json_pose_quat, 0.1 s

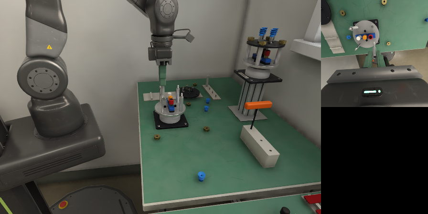R 405 -81 1009, 0 0 -100, -37 -93 0, 13. Base. Camera 119 -612 1259, 40 76 -51, 88 -47 -1
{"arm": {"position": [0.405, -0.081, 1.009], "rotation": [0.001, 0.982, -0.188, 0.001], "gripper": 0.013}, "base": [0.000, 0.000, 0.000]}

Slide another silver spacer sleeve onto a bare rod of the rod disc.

{"arm": {"position": [0.405, -0.081, 1.007], "gripper": 0.000}}
